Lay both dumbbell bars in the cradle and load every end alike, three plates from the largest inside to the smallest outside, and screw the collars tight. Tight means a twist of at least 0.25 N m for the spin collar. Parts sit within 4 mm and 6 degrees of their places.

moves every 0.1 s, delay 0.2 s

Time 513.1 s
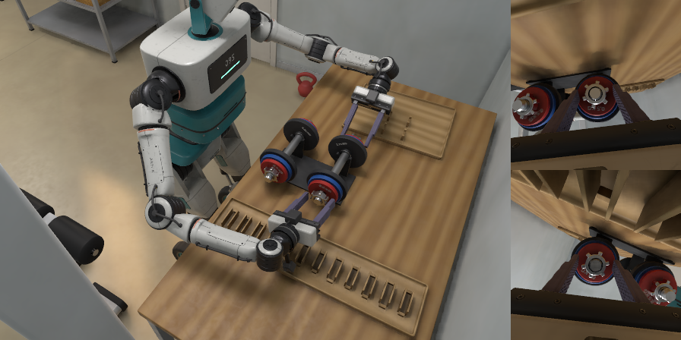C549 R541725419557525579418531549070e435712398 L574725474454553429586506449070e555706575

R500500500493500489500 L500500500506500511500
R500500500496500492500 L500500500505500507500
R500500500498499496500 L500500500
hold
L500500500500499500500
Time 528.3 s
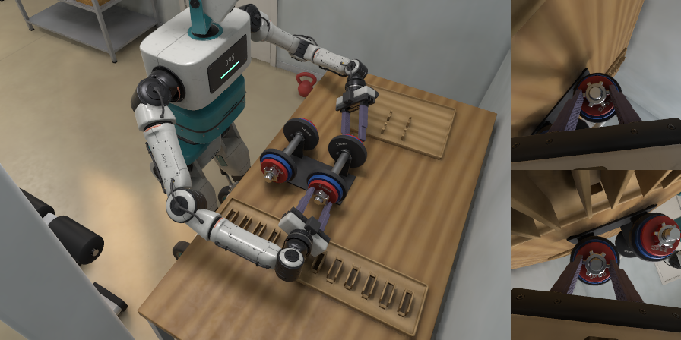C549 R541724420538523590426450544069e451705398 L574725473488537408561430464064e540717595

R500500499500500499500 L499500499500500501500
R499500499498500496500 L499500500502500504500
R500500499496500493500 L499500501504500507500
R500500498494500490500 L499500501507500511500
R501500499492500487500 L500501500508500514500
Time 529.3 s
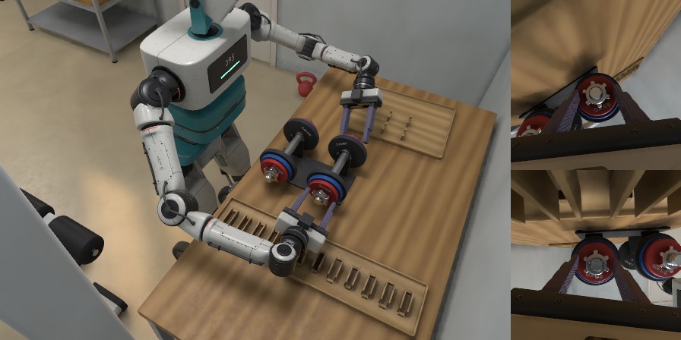C549 R541725419546526585415486551070e443707397 L574725474474549417580462453070e548711588

R500500500492500485500e489505501 L499500500508500515500
R500500500492500485500 L500500500509500515500
R501500499492500486500 L499500500509500514500
R501500499491500486500 L500501500509500514500
R501500500491500485500 L500500500508500514500
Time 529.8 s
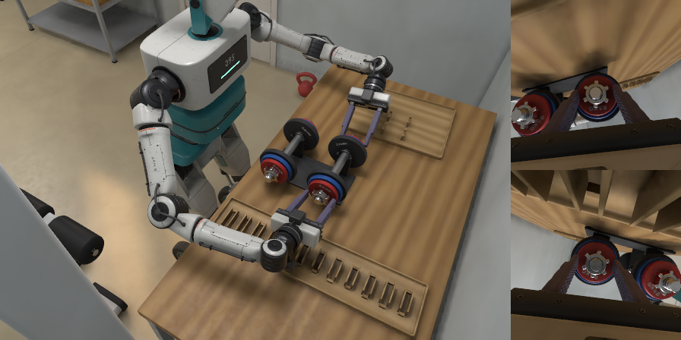C549 R541725419554525581416518551070e437710397 L574725474460553425586494449070e553707579

R500500500492500486500 L500500500508500514500
R499500500493500487500 L499500500509500513500
R500500500494500489500 L499500500507500510500
R500500500495500492500 L500500500505500507500
L500500500502500504500
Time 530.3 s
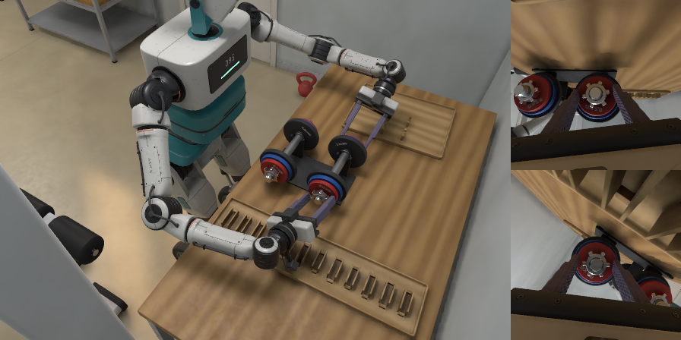C549 R541725419560523577424546546070e433714398 L573725474446552433584523450070e556703570

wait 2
R500500500500500500460 L500500500500500500460
R500500500500500500460 L500500500500500500460
R500500500500500500460 L500500500500500500460
hold
L500500500500500500460
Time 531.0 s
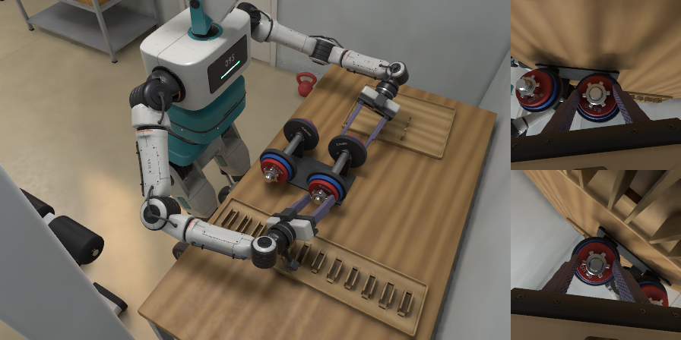C549 R541725419561523576426550545070e432714398 L573725474444551434583527451070e557703568

R500500500500500500460 L500500500500500500490
R500500500501500501490 L500500500500500499490
R500500500502500503490 L500500500498500496490
R500500500504500506490 L500500500496500493500
R499500500507500511500 L500500500494500490500
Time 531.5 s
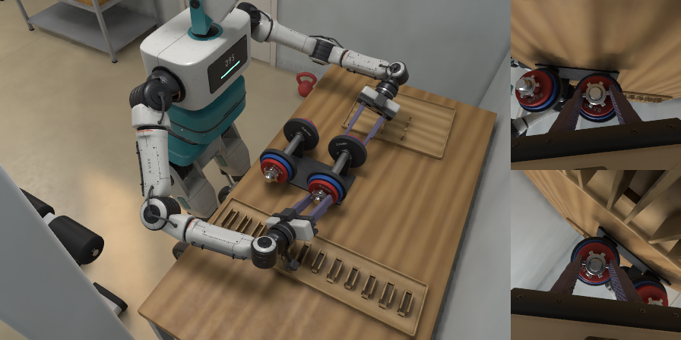C549 R541725419560523576425548545055e432714398 L573725474445551434583526451055e557703569

R499500501508500514500 L500500500492500487500
R499500501509500514500 L500500500491500486500
R500500501509500514500 L500500500491500486500
R500500501509500514500 L501500500491500486500
R500499501509500514500 L501499500491500486500
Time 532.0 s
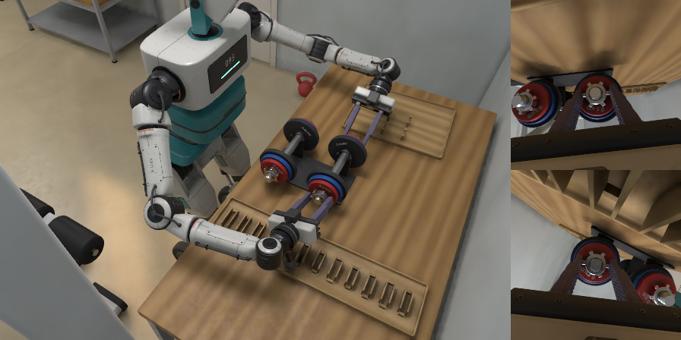C549 R541725419555525580417524550055e437711397 L573725474457553427586499449055e554707578

R500499501509500514500 L501499500492500486500
R500499500508500514500 L501500500492500486500
R500499500508500514500 L501499500491500486500
R500499500509500515500 L501499500491500486500
R500499500509500515500 L501499500491500486500
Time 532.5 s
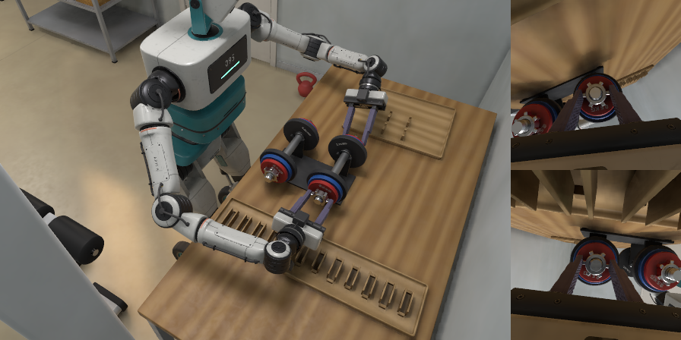C549 R541725419548526584414492551055e443708397 L574725473472550418581467452055e549711587

R500499500508500514500 L501499500491500486500
R500499500508500514500 L501499500491500486500
R500499500508500513500 L501499500491500487500
R500499500507500511500 L501499500493500489500
R500499500505500507500 L501500500495500493500
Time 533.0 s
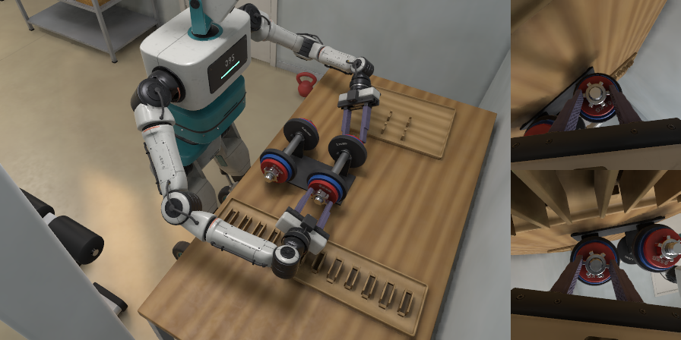C549 R541725419540524588421460547055e449705398 L574725473484542410568439460055e543715594

R500499500502500503500 L501500501498500496500
R500499499501500501500
hold
hold
R500499499500500499515 L501500501500500500515
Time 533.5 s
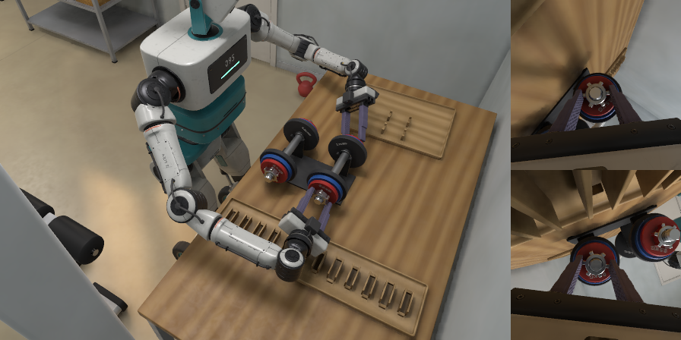C549 R541725420538523590426450544055e451705398 L574725473488537408561430464055e541716595

hold
hold
hold
hold
hold
R500501501 L499500499501500501500
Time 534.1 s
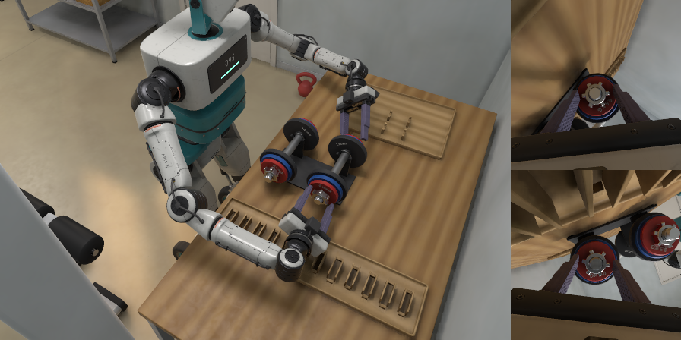C549 R541724419538522590425450544070e451705398 L574725473488537408561430464070e541716595

R500501501498500497500 L499500499502500504500
R500501501496500493500 L499500500504500507500
R500501500494500489500e489501496 L500501500506500511500
R500500500492501487500e487502496 L500501500508500513500
R500500499491500486500e487504498 L499500500509500514500
R500500500491500485500e488504498 L499499501509500515500
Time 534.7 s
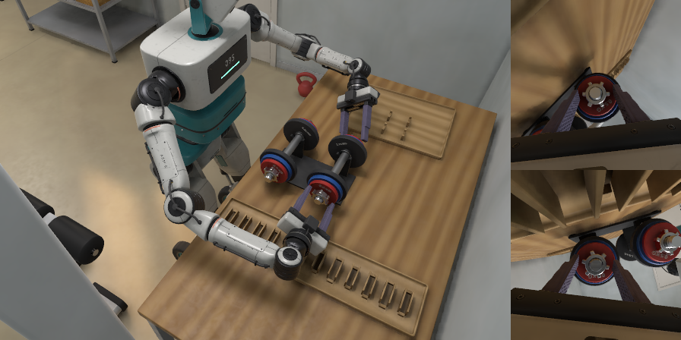C549 R541725420541524588420463548070e447706397 L574725473483542411570442459070e545714592

R501500500492500485500 L499501501509500515500
R500500500492500486500 L500500500509500514500
R500500500492500486500 L500501500508500514500
R500500500492500486500 L499500500508500514500
R500500500492500486500 L499500500509500514500
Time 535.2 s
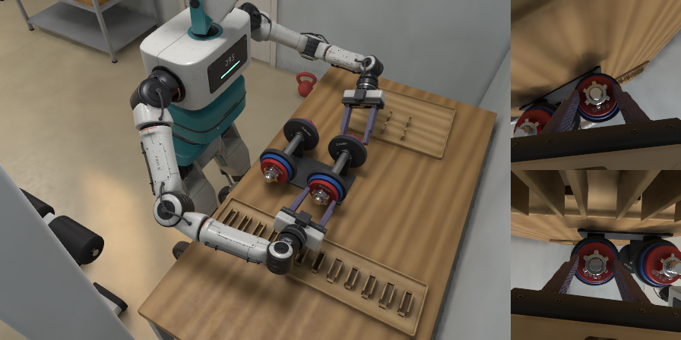C549 R541725420549526583414495551070e440708396 L574725473470550419582471451070e550709585

R500500499491500485500 L500500500509500514500
R500500499491500485500 L500500500509500514500
R500500500492500486500 L499499500509500514500
R500500500492500486500 L499499500509500514500
R500500500492500486500 L499500500508500513500
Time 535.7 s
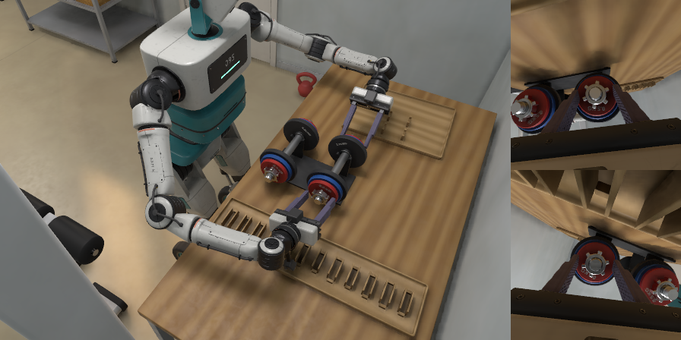C549 R541725419556525579418528549070e435712397 L573725473455553428586503449070e555705575

R500500500494500489500 L500501500506500511500
R500500500496500493500 L500500500505500508500
R500500500498500496500
hold
hold
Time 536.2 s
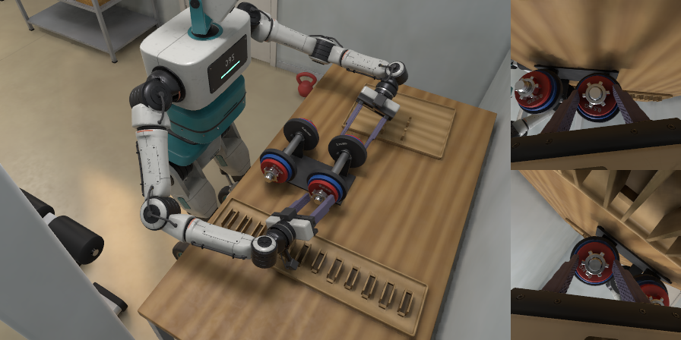C549 R541725419561522576426550545070e432714399 L573725473444551435583527450070e557702568

R500500500500500501460 L500500500500499500460
R500500500500500500460 L500500500500499500460
R500500500500500500460 L500500500500500500460
hold
R500500500500500500460 L500500500500500500460
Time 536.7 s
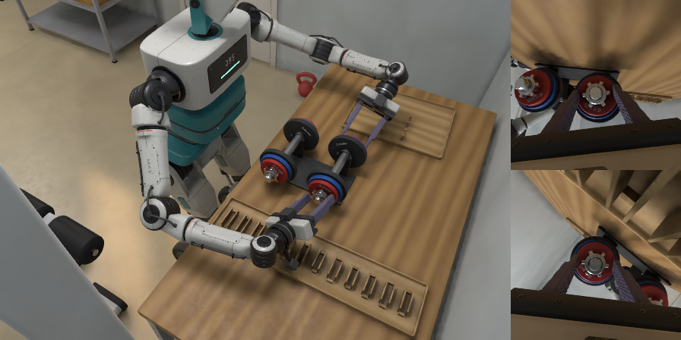C549 R541725419561522576426550545070e432714399 L573725473445551434583527451065e557702569

R499500501500499500490 L500500500500500500490
R500500501500499501490 L500500500499500499490
R500500501502500504490 L500500500498500496490
R500500501504499507500 L501500500496500493500
R500500500506499511500 L501500500494500490500
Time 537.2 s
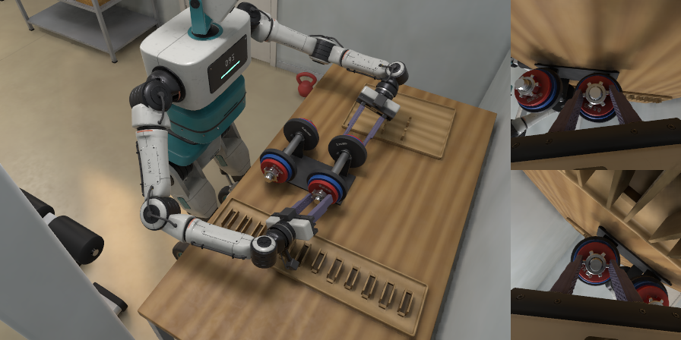C549 R541725419561522576425549545055e432714399 L573725473445552434583525451055e557703570

R500500500508500513500 L501500500492500487500
R500500500508500514500 L501500500491500486500
R500500501509499515500 L501500500491500486500
R500500501509500515500 L501500500491500486500
R500500501508500514500 L501500500491500486500
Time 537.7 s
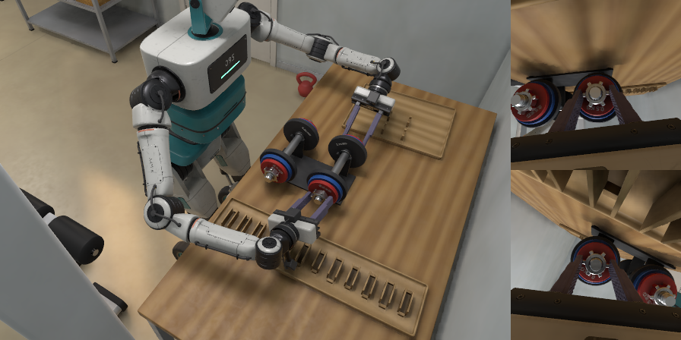C549 R541725419555525580417524550055e437711397 L573725473457553427586499449055e554706579

R500500501508500514500 L501500500491500486500
R500500501509500515500 L501500500491501486500
R500500501509500515500 L501500500491500486500
R500500501508500514500 L501500500492500486500
R500500501508500514500 L501500500492500486500
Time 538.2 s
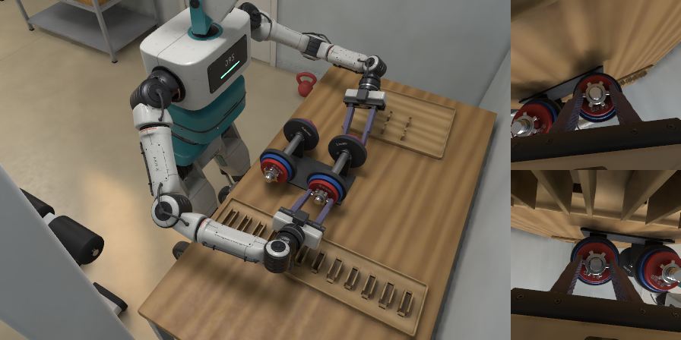C549 R541725420548526584415491551055e443708397 L573725473472549418581467452055e549710588

R500500500509500514500e511492499 L501500500491500486500
R500500500509500514500e512492499 L501500500491500485500
R500500500508500514500 L501500500492500486500
R500500501506500511500 L501500500494500490500
R500500501504499507500 L501500500496500493500
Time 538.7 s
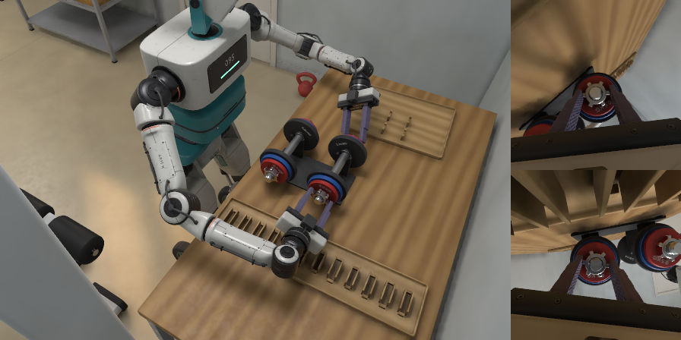C549 R541725420541524588422460547055e449705397 L573725473485541410568438460055e543714594

R500500501502499504500 L501500500498500496500
hold
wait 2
R500500501500500500515 L501500500500500500515
hold
hold
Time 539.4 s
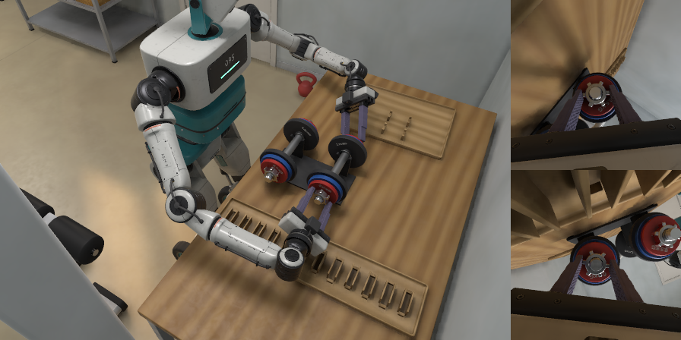C549 R541725420539523589426450545055e450704397 L573725473488537408562430464055e541716595

R500500500
hold
R499500499499500498500 L499500500501500502500
R500500499497500495500 L500500501503500505500
R500500499495500491500 L500500501506500509500
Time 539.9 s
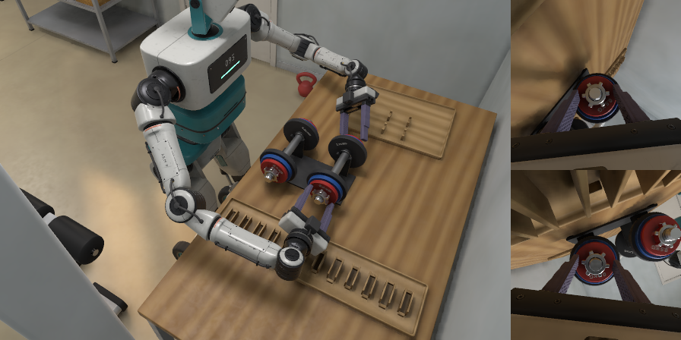C549 R541724420539523589426450545070e450704397 L574725473488537408562430464070e541715595

R500500499493500488500 L499500500507500512500
R500500499492500486500 L499501500508500514500
R500500500491500485500 L499501500509500515500
R501500499491500485500 L500500500509500515500
R501500500492500486500 L499500500509501514500
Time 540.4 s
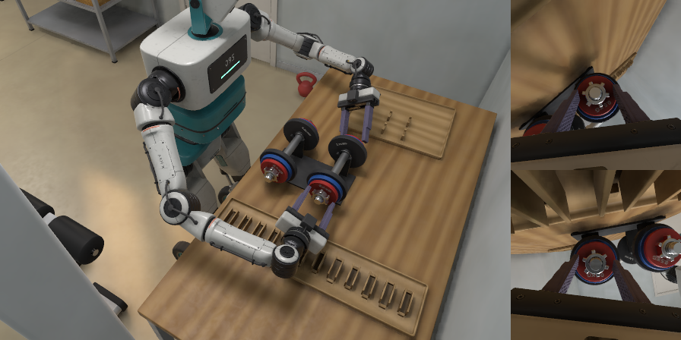C549 R541725420544525586418473550070e445707397 L574725473480545413575450456070e547712590

R500500500492500486500 L499501500509500514500
R500501500492500486500 L499501501509500514500
R500500500492500485500 L500500501508500514500
R500500500491500485500 L500500500508500514500
R500500499491500486500 L499500500509500514500
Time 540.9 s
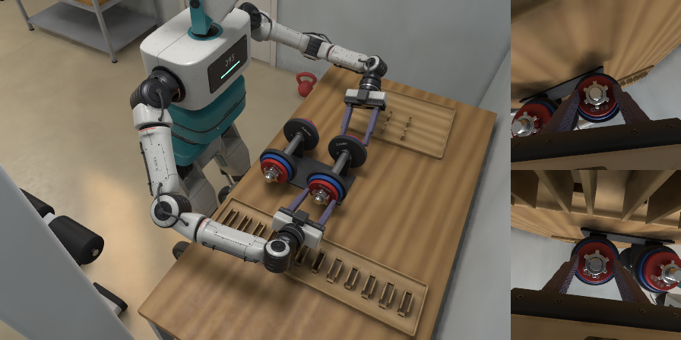C549 R541725420551526582414505551070e439710397 L573725473466552422584480450070e552707582

R501500499492500486500 L499500500509500514500
R501500500492500486500 L500500500508500515500
R500500500492500486500 L500500500509500514500
R500499500493500487500 L499500500508500512500
R500500500495500490500e494502500 L499500500506500509500
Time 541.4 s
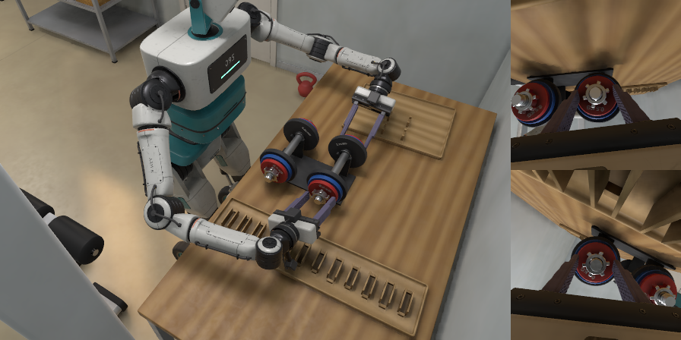C549 R541725419558524578420537548070e434713398 L573725473450552431585513449070e556703572

R500501500497500495500 L500500501503500505500
R500500500 L500499500501500502500
hold
R500500500500500500460 L500500500500500500460
R500500500500500500460 L500500500500500500460
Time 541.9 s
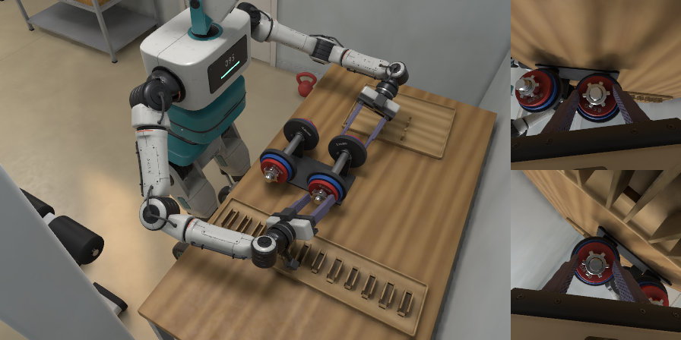C549 R541725419561522576426550545070e432714398 L573725473444551435583527451070e557702569

R500500500500500500460 L500500500500500500460
hold
R500500500500500500460 L500500500500500500460
R500500500500500500490 L500500500500500500490
R500500500500500500490 L500500500500500500490
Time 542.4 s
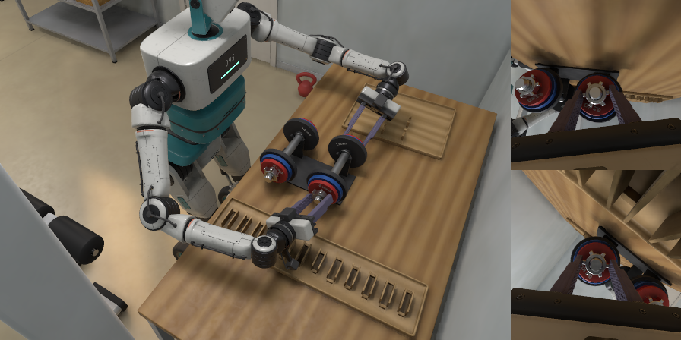C549 R541725419561522576426550545055e432714398 L573725473444551435583527451055e557702569

R500500500501500502490 L500500500499500498490
R500500500503500505500 L500500500497500495500
R500500500505500508500 L500500500495500491500
R500500500507500512500 L500501500493500488500
R500500500509500514500 L500501500491500486500
R500500501509500515500 L501500500491500486500
R500500501509500515500 L501500500492500486500
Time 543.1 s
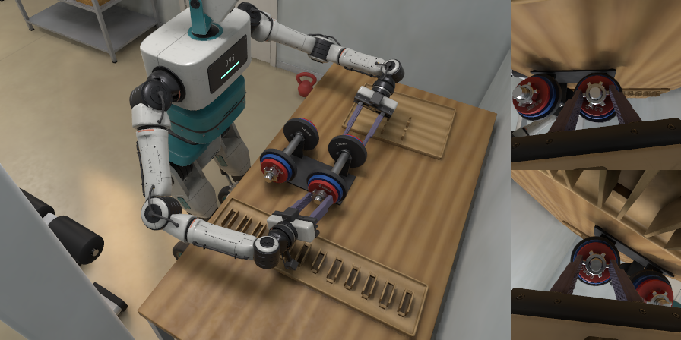C549 R541725419557524578419533549055e435711397 L573725473453553430586509449055e555705576

R500500501508500514500 L501500500492500486500
R500500500508500514500 L501500500491500486500
R499500500509500514500 L501500500491500486500
R499500500509500514500 L501500500491500486500e489510513
R499499500509500515500 L501500500492500485500
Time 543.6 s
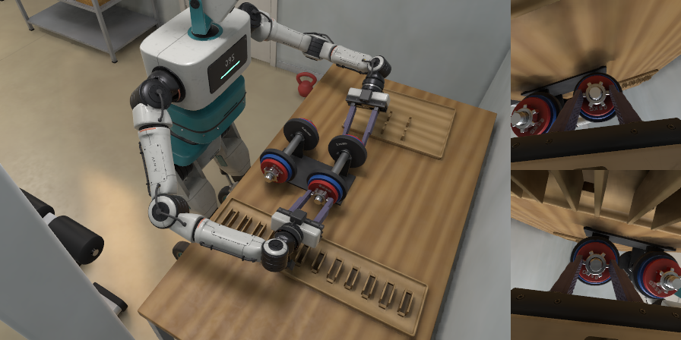C549 R541725420550526583414501552055e441709397 L573725473467551421584476450055e551709585

R499499500508500515500 L501500500492500486500
R499499500508500514500 L501500500491500486500
R499500500508500514500 L501500500491500486500
R499500500509500514500 L501500500492500486500
R500500500508500512500 L501500500493499488500
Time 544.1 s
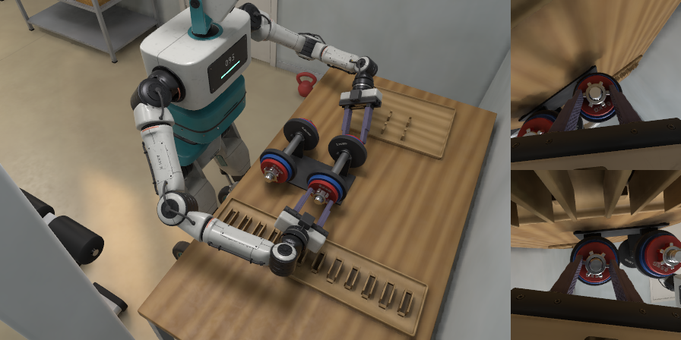C549 R541725420543525587419469549055e447706397 L573725473481544412572446457055e545713592

R500500500506500509500 L501500500494499491500
R500500499503500506500 L501500500497500494500
hold
hold
R500500499500500500515 L501500500500500500515
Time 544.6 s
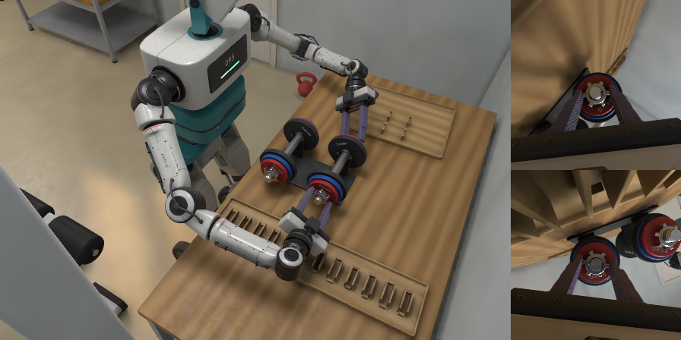C549 R541725420539523589426450545055e451705398 L573725473488537408562430463055e541716595

hold
hold
hold
L499500500
hold
R500500501500500499500 L499500500500500501500
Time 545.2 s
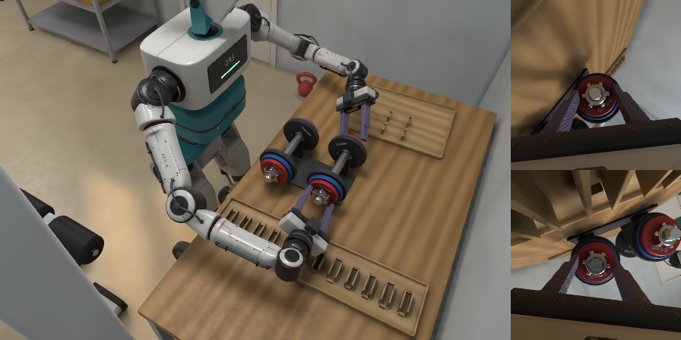C549 R541725419539523589426450545070e451704398 L574725473488537408561430464070e541716595

R500500501498500496500 L499500499502500504500
R501500501496500493500 L499501499504500507500
R501500501494500490500 L500501500506500510500
R500500500492500487500 L500500500508500513500
R500500499491500486500 L499500500509500515500
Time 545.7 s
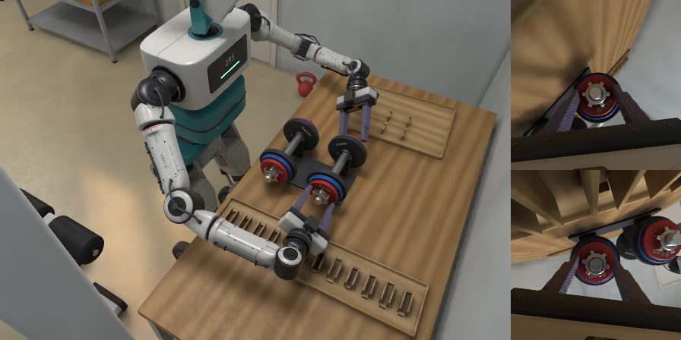C549 R541725420541524588421460547070e448706397 L573725473484541410568439460070e543714593

R500500500491500485500 L499500500509500515500
R500500500492500485500e488503497 L500500500509500514500
R501500500492500486500 L500500501509500514500
R501501499492500486500 L499500500509500514500
R500500500492500485500 L499501500509500514500
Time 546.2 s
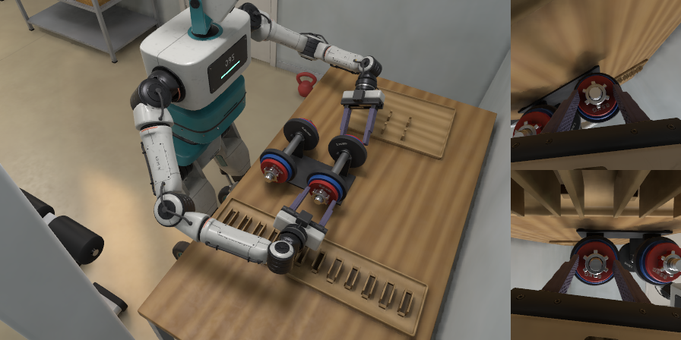C549 R541725420548526584415492551070e442708396 L573725473471550418581468452070e550710586

R500500500491500485500 L500500501508500514500
R500500499491500486500 L499500501508500514500
R500500499492500486500 L500501501509500514500
R500500500492500486500 L499501500509500514500
R501500500492500486500 L500500500509500514500
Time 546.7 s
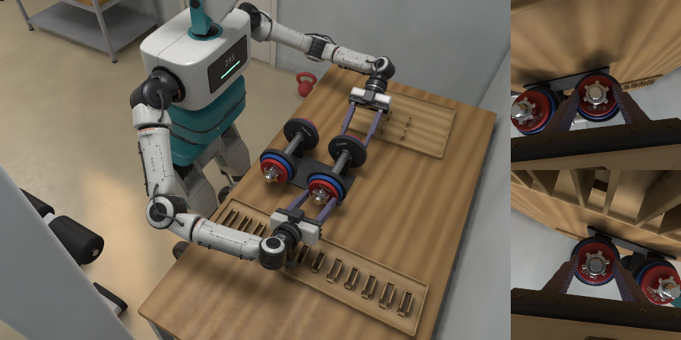C549 R541725420555525579417525550070e436711397 L573725473457553427586500449070e554706577

R501500500492500486500 L500500500508500514500
R500500500494500489500 L500499500506500511500
R500500500496500493500 L499500500505500507500
R500499500498500496500
L500500500501499501500
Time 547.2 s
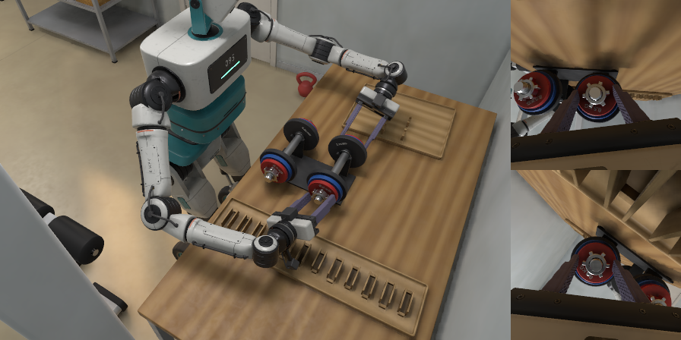C549 R541725420561522576425549545070e432714399 L573725473445551434583526450070e557703569

hold
R500500500500500500460 L500500500500500500460
R500500500500500500460 L500500500500500500460
R500500500500500500460 L500500500500500500460
hold
L501500500499500500460
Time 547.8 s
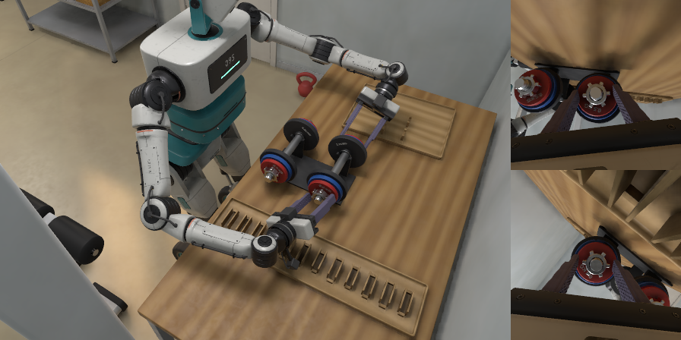C549 R541725420561522576426550545070e432714399 L573725473444551435583527451060e557703569

R500500500500500500460 L500500500499500500490
R500500500500500501490 L500500500499500499490
R500500500502500504490 L500500500498501496490
R500500500504500507490 L500500500496501493500
R500500500506500511500 L500500500494500490500
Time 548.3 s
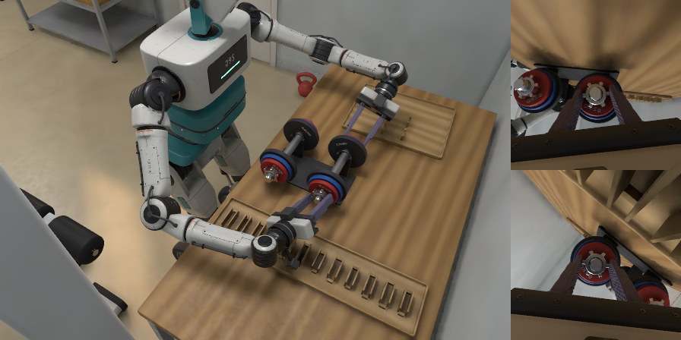C549 R541725420560523576425548546055e432714398 L573725473446551433584524451055e557703570

R500500500508500513500 L501500499492500487500
R500500500509500514500 L500500499491501486500
R500500501509500515500 L500500499491500486500
R500500501509500514500 L500500499491500486500
R500500500508500514500 L500500499491501486500
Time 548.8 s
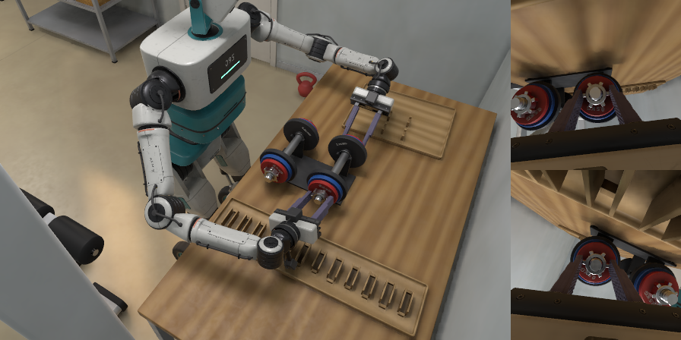C549 R541725420554525580416520551055e437711397 L573725473459553426586496449055e554706579

R500500500509500514500 L501500499492501486500
R500500500509500514500 L501500499492500486500
R500500501508500515500 L501499499491500486500
R499500501508500515500 L501499499491501486500
R499500500508500514500e511492499 L501499499491500486500
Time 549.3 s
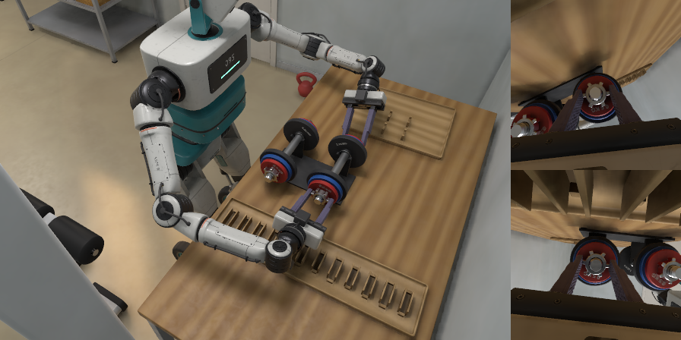C549 R541725420547526584415488551055e443708397 L573725473473549417580464453055e549710587

R500501500509500514500e512492499 L500499499491500485500
R500501500509500514500 L500499499491500486500
R500501500508500514500 L500499499492500487500
R500500500506500511500 L500499500494500489500
R500500500504499508500 L500499500495500493500
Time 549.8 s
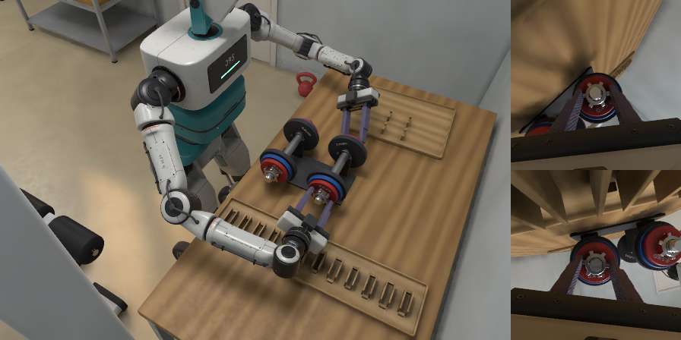C549 R541725420541523588423457547055e449705397 L573725473486540410566436461055e543714594

hold
L500499500499500499500
R500500499500500500500
hold
hold
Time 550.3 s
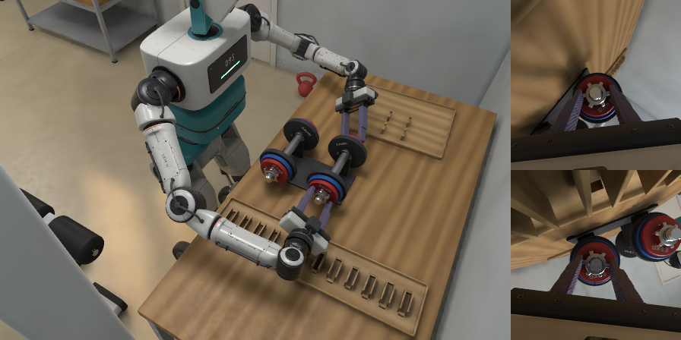C549 R541725420539523589426450545055e451704397 L573725472488537408562430464055e541715595

hold
hold
hold
hold
R500500500500500500515 L500499500500500500515
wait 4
R500500500
R500500500500500499500 L500501500500500501500
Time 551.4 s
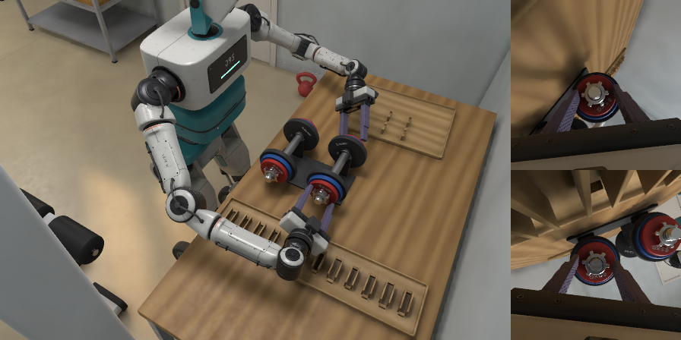C549 R541725420539523589426450545070e451704397 L573724472489537408562430464070e541715595

R500500500498500496500 L500501500502500504500
R500500501496500493500 L500501501504500507500
R500500500494500490500 L500500501506500510500
R500500500492500487500 L500500500508500513500
R501500500492500485500 L500500500509501514500
R501501500492500485500 L499500500509501515500
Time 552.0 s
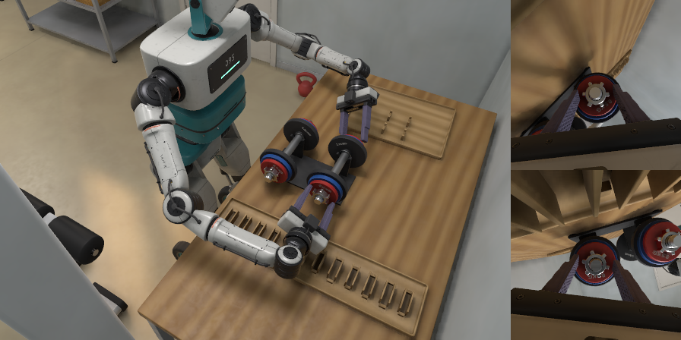C549 R541725420542524588420463548070e447706397 L574725473484542411570441459070e545713592

R500500500491500486500 L499500500509500515500
R500500500491500486500 L499500500509500514500
R500500499492500485500 L499500501509500514500
R500500500492500485500 L500500500509500514500
R500500500492500486500 L500500500509500514500
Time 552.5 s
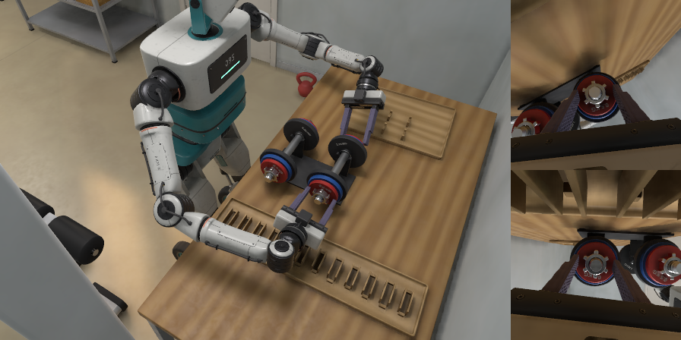C549 R541725420549526583414496552070e441709397 L573725473470550419582471451070e551708584

R500500500492500486500 L499500500508500514500
R500500500492500486500 L499501500508500514500
R500500500491500486500 L499500500509500514500
R500499499491500485500 L499500500509500514500
R500500500492500486500e492504501 L499500500508500513500
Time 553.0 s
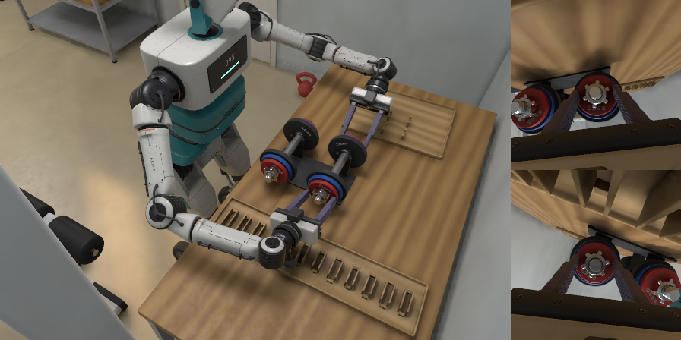C549 R541725420556525579418528550070e435712398 L573725473455553428586503449070e555705575

R501500500494500489500e494502500 L500500500507499511500
R501500500496500493500 L500500501505499507500
R500500500498500497500 L500500500502500504500
hold
hold
